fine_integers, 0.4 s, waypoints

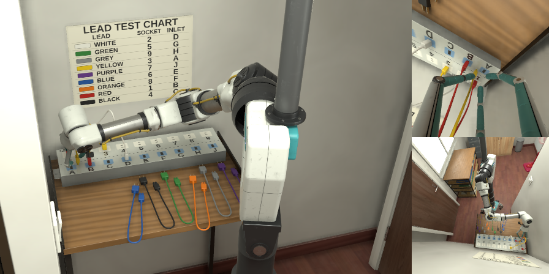R 611 -507 941, 20 -50 -84, 94 35 2, 31, tips 0 -22 200, 19 11 199, -19 11 199. Base. Camera 118 1087 2116, 2 -83 -56, -100 -5 3
61113,-50654,94087,15082,21546,-4245,3101,0,-2225,19953,1874,1090,19914,-1880,1102,19922,0,0,0

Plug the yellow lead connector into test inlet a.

60578,-53400,92941,15047,21542,-4168,3146,0,-2244,19958,1902,1101,19922,-1903,1122,19929,18,-41,3
